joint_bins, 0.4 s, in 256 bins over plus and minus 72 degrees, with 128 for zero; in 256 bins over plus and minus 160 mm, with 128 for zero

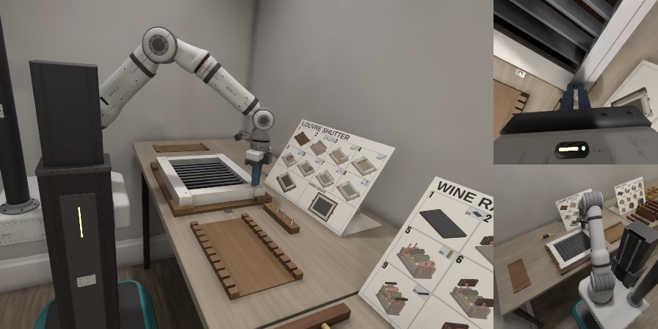R joints 114 36 90 1 54 -151, -178 -536 68, 1 0 -100, 59 -81 1, 8. Torso joints 429. Base. Camera -984 -59 445, 83 -45 -32, -45 -89 9

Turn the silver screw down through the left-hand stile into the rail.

128 128 128 128 128 210 16 128 128 128 128
